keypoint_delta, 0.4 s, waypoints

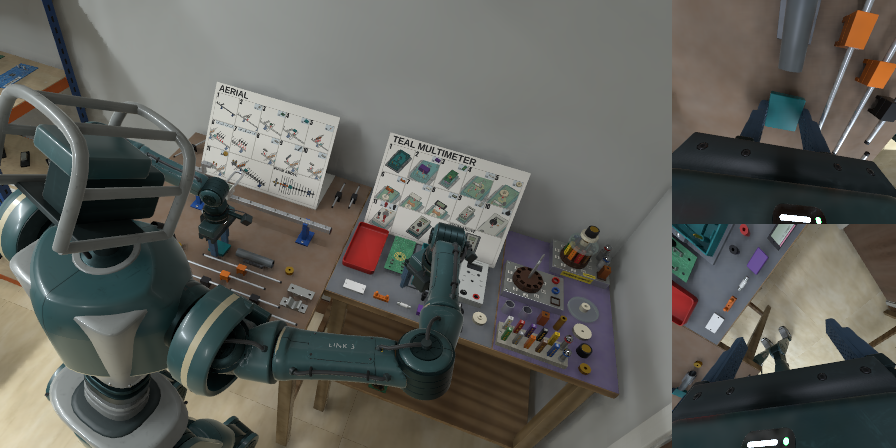R 298 874 640, 0 100 0, 59 0 -81, 110. L -220 1038 904, 0 100 0, -40 0 -92, 43. Base. Camera 1056, 8 71 70, 99 -11 0

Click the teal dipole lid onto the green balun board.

L506391585507500508495500491
